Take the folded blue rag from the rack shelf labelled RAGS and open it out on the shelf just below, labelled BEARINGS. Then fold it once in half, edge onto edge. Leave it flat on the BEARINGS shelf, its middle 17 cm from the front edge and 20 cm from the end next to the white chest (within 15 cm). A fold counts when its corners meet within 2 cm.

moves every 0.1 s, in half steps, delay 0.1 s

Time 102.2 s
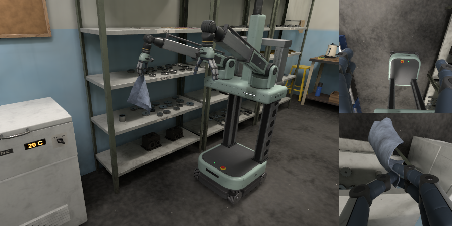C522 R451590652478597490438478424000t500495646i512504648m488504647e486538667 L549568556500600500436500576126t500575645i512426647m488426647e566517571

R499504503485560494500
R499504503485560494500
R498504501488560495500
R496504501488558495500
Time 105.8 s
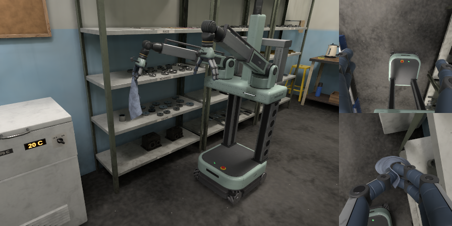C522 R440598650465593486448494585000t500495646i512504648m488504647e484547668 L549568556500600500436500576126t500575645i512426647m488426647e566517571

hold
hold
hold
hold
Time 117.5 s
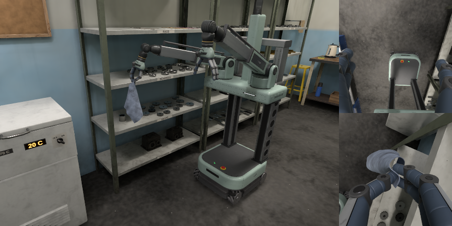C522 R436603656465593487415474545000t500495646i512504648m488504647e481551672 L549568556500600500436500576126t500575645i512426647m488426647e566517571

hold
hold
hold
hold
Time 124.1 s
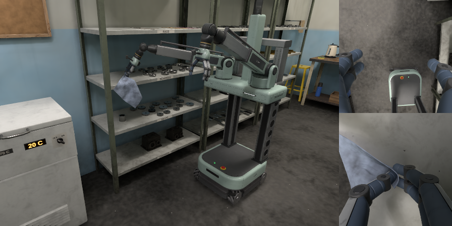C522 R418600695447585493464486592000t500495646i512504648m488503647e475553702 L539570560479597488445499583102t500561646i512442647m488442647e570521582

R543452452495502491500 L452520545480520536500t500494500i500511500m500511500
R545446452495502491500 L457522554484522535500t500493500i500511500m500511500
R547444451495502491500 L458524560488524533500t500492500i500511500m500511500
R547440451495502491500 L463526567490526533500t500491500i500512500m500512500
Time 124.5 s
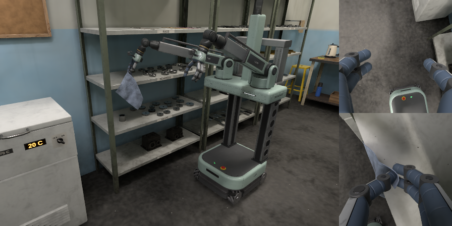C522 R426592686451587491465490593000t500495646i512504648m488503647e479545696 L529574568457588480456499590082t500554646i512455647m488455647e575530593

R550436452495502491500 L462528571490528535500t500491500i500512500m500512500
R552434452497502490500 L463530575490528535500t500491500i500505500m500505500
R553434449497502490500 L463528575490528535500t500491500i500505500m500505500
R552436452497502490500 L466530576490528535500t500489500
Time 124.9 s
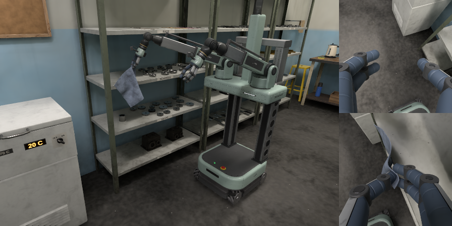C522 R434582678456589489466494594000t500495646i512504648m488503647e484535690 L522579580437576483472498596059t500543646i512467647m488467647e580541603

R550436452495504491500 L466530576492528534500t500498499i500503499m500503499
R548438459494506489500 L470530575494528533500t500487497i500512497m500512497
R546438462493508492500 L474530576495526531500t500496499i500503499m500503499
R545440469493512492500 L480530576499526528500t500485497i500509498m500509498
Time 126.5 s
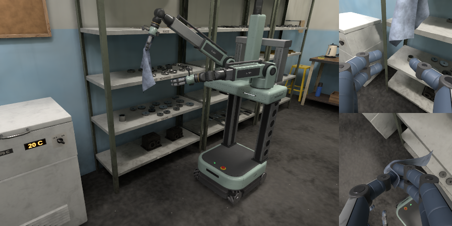C522 R461547659465593485496514599000t500495646i512504648m488503647e502503676 L509598630407524529530500595043t500531645i512471646m488471646e589582622

L502498499
hold
L503498501500502500500
hold
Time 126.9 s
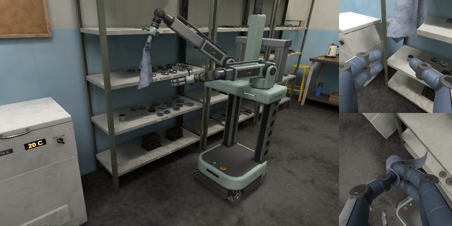C522 R461547659465593485496514599000t500495646i512504648m488503647e502503676 L509598630408525529530500595043t500531645i512471646m488471646e589582622

hold
hold
hold
hold
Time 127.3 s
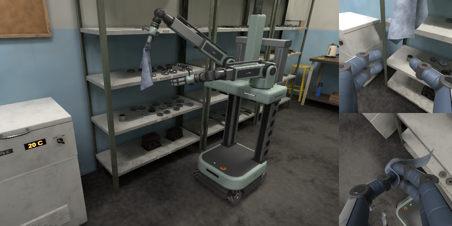C522 R461547659465593485496514599000t500495646i512504648m488503647e502503676 L510598630408525530531500595043t500531645i512471646m488471646e589582622

hold
hold
hold
hold
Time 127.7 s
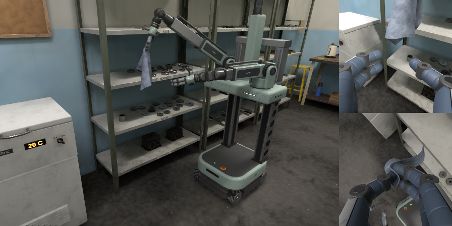C522 R461547659465593485496514599000t500495646i512504648m488503647e502503676 L510598630408525530531500595043t500531645i512471646m488471646e589582622

hold
hold
hold
hold
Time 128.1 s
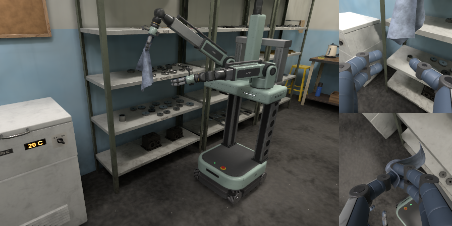C522 R461547659465593485496514599000t500495646i512504648m488503647e502503676 L510598630408525530531500595043t500531645i512471646m488471646e589582622

hold
hold
hold
hold
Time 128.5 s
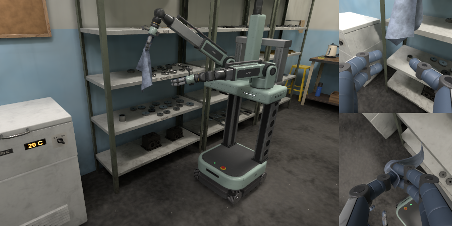C522 R461547659465593485496514599000t500495646i512504648m488503647e502503676 L510598630408525530531500595043t500531645i512471646m488471646e589582622

hold
hold
hold
hold
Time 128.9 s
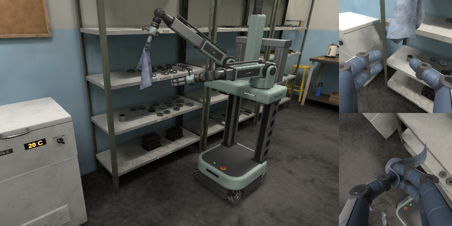C522 R461547659465593485496514599000t500495646i512504648m488503647e502503676 L510598630408525530531500595043t500531645i512471646m488471646e589582622

hold
hold
hold
hold
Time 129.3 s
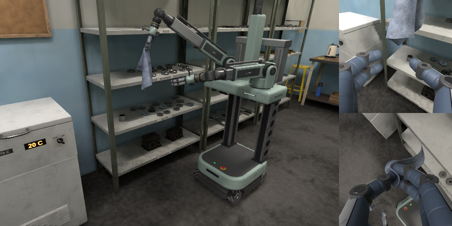C522 R461547659465593485496514599000t500495646i512504648m488503647e502503676 L510598630408525530531500595043t500531645i512471646m488471646e589582622

hold
hold
hold
hold
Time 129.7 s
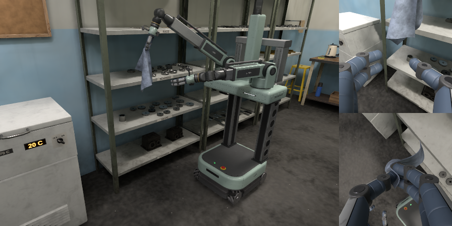C522 R461547659465593485496514599000t500495646i512504648m488503647e502503676 L510598630408525530531500595043t500531645i512471646m488471646e589582622

hold
hold
hold
hold
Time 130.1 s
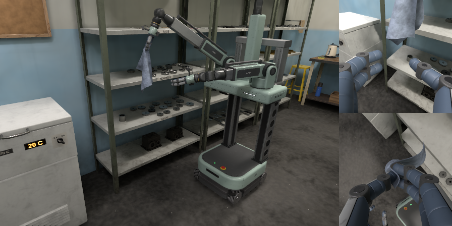C522 R461547659465593485496514599000t500495646i512504648m488503647e502503676 L510598630408525530531500595043t500531645i512471646m488471646e589582622

hold
hold
hold
hold
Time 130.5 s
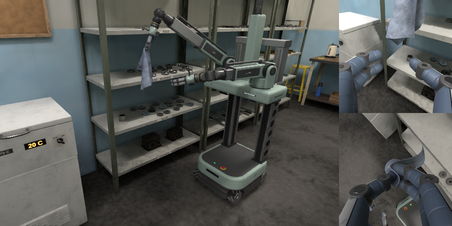C522 R461547659465593485496514599000t500495646i512504648m488503647e502503676 L510598630408525530531500595043t500531645i512471646m488471646e589582622

hold
hold
hold
hold
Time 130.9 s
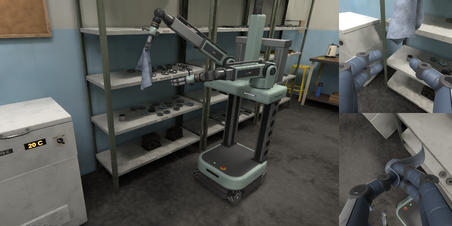C522 R461547659465593485496514599000t500495646i512504648m488503647e502503676 L510598630408525530531500595043t500531645i512471646m488471646e589582622

hold
hold
hold
hold
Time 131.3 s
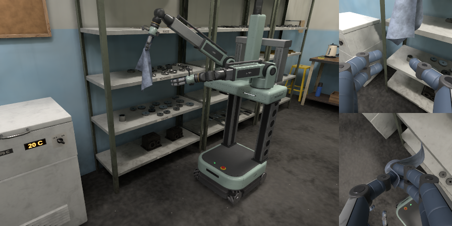C522 R461547659465593485496514599000t500495646i512504648m488503647e502503676 L510598630408525530531500595043t500531645i512471646m488471646e589582622

hold
hold
hold
hold
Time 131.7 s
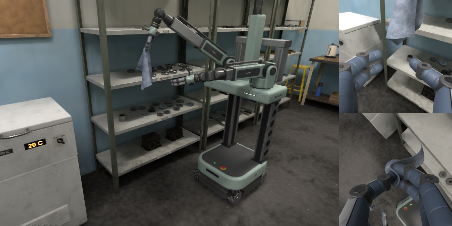C522 R461547659465593485496514599000t500495646i512504648m488503647e502503676 L510598630408525530531500595043t500531645i512471646m488471646e589582622

hold
hold
hold
hold
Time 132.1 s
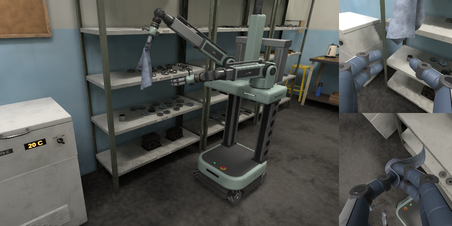C522 R461547659465593485496514599000t500495646i512504648m488503647e502503676 L510598630408525530531500595043t500531645i512471646m488471646e589582622

R502498499503494501500
R502498499505486503500
R502498499509476503500
R500496500512468505500
R500496500517458507500
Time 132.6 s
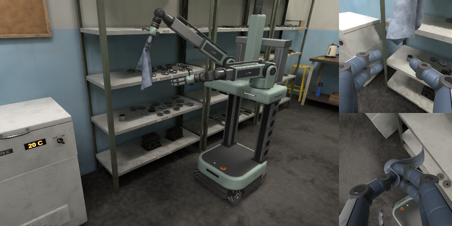C522 R461547659465593485489511599000t500495646i512504648m488503647e502503676 L510598630408525530531500595043t500531645i512471646m488471646e589582622

R500498500520450508500
R502498499522444510500
R501498497522438510500
R501498497525432511500
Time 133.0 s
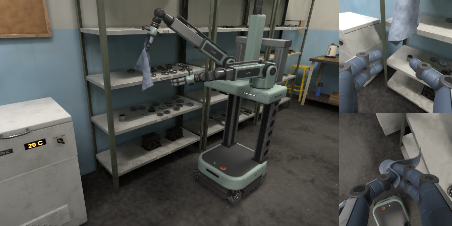C522 R461547660465593486461499592000t500495646i512504648m488503647e502503676 L510598630408525530531500595043t500531645i512471646m488471646e589582622

R500498500527426512500
R500498500530422514500
R500498500532418513500
R502498499532416513500
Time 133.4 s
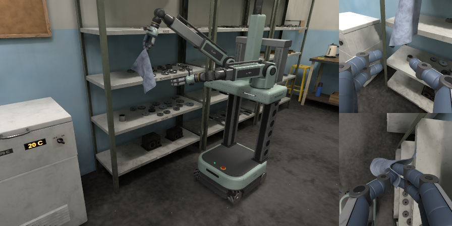C522 R461547659465592486426482565000t500495646i512504648m488504647e502503676 L510598630408525530531500595043t500531645i512471646m488471646e589582622

R502498499532412513500
R502498499532410515500
R500498500534408514500
R500498500535408516500
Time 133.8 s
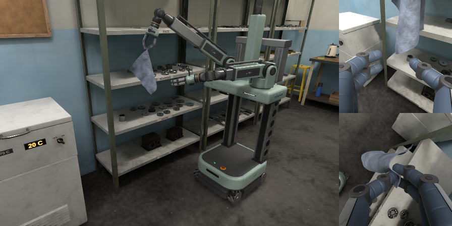C522 R461547659465592485407467515000t500495646i512503648m488504647e502503676 L510598630408525530531500595043t500531645i512471646m488471646e589582622

R502498499535408516500
R502498499534410514500
R502498499534412514500
R500498500534412514500
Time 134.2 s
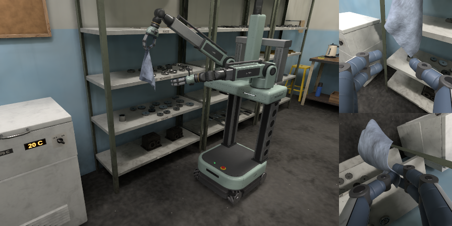C522 R461547659465592485418462457000t500495646i512503648m488504647e502503677 L510598630408525530531500595043t500531645i512471646m488471646e589582622

R500498500532414513500
R500498500532418513500
R502498499529422512500
R502498499527426512500
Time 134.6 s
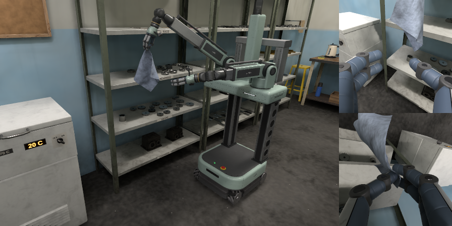C522 R461547659465593485456470416000t500495646i512503648m488504647e502503677 L510598630408525530531500595043t500531645i512471646m488471646e589582622

R502498499525430511500
R500498500525436511500
R500498500522442510500
R502498499520450508500
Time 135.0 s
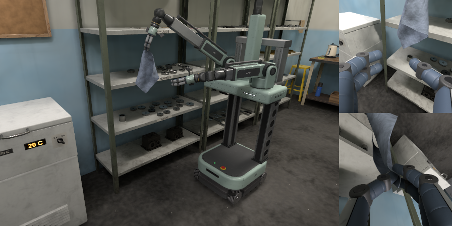C522 R461547659465593485493481402000t500495646i512503648m488504647e502503677 L510598630408525530531500595043t500531645i512471646m488471646e589582622

R502498499517458507500
R502498499513468506500
R499498498509476503500
R499498498505486503500
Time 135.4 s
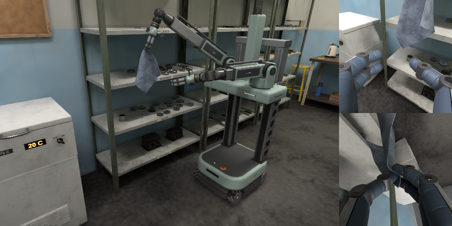C522 R461547660465593485526494403000t500495646i512503648m488504647e502503676 L510598630408525530531500595043t500531645i512471646m488471646e589582622

R500498500
hold
hold
hold
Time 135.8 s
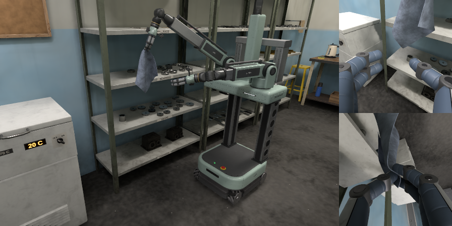C522 R461547659465593485532497405000t500495646i512503648m488504647e502503676 L510598630408525530531500595043t500531645i512471646m488471646e589582622

hold
hold
hold
hold
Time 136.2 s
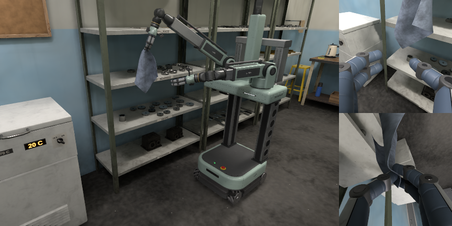C522 R461547660465593485531497405000t500495646i512503648m488504647e502503676 L510598630408525530531500595043t500531645i512471646m488471646e589582622

hold
hold
hold
hold
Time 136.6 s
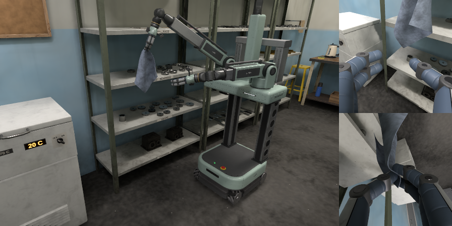C522 R461547659465593485531497405000t500495646i512503648m488504647e502503676 L510598630408525530531500595043t500531645i512471646m488471646e589582622

hold
hold
hold
hold
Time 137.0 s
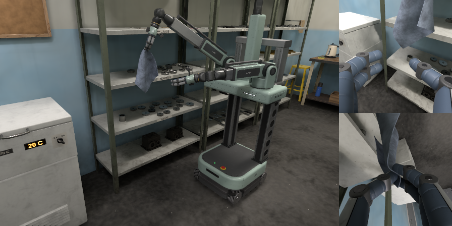C522 R461547659465593485531497405000t500495646i512503648m488504647e502503676 L510598630408525530531500595043t500531645i512471646m488471646e589582622

hold
hold
hold
hold
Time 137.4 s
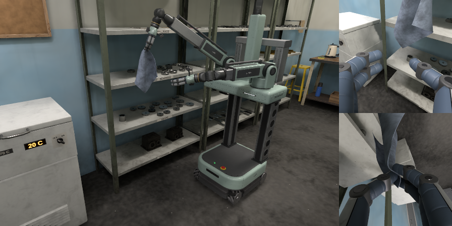C522 R461547659465593485531497405000t500495646i512503648m488504647e502503676 L510598630408525530531500595043t500531645i512471646m488471646e589582622

hold
hold
hold
hold
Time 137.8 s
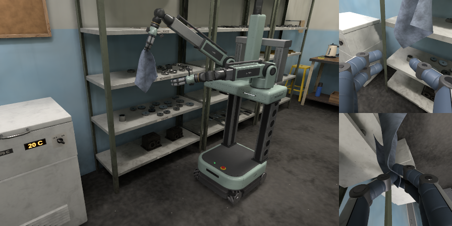C522 R461547659465593485531497405000t500495646i512503648m488504647e502503676 L510598630408525530531500595043t500531645i512471646m488471646e589582622

hold
hold
hold
hold
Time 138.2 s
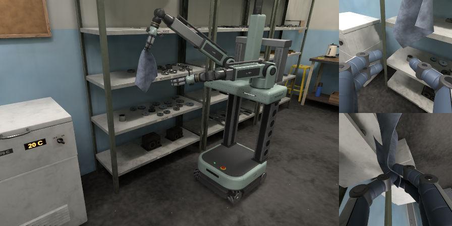C522 R461547659465593485531497405000t500495646i512503648m488504647e502503676 L510598630408525530531500595043t500531645i512471646m488471646e589582622

hold
hold
hold
hold
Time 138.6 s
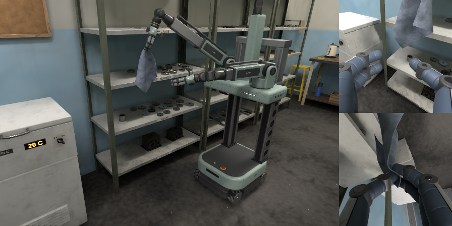C522 R461547659465593485531497405000t500495646i512503648m488504647e502503676 L510598630408525530531500595043t500531645i512471646m488471646e589582622

hold
hold
hold
hold
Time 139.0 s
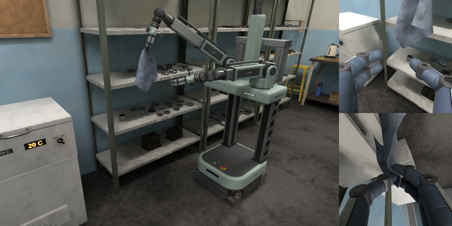C522 R461547659465593485531497405000t500495646i512503648m488504647e502503676 L510598630408525530531500595043t500531645i512471646m488471646e589582622

hold
hold
hold
hold
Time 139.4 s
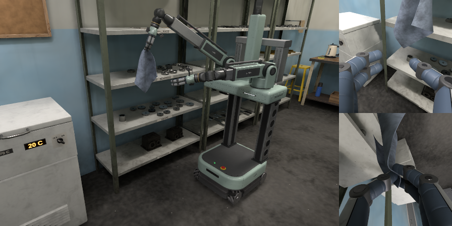C522 R461547659465593485531497405000t500495646i512503648m488504647e502503676 L510598630408525530531500595043t500531645i512471646m488471646e589582622

hold
hold
hold
hold
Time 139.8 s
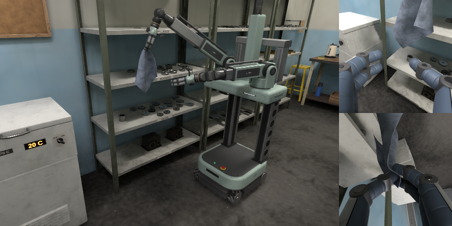C522 R461547659465593485531497405000t500495646i512503648m488504647e502503676 L510598630408525530531500595043t500531645i512471646m488471646e589582622

hold
hold
hold
hold
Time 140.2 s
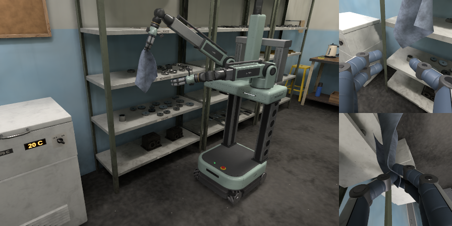C522 R461547659465593485531497405000t500495646i512503648m488504647e502503676 L510598630408525530531500595043t500531645i512471646m488471646e589582622

hold
hold
hold
hold
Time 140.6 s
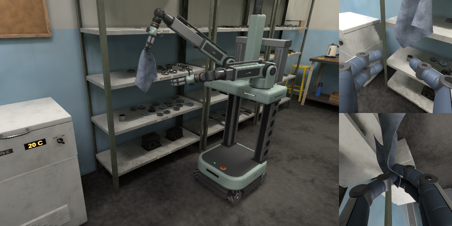C522 R461547659465593485531497405000t500495646i512503648m488504647e502503676 L510598630408525530531500595043t500531645i512471646m488471646e589582622

hold
hold
hold
hold
hold
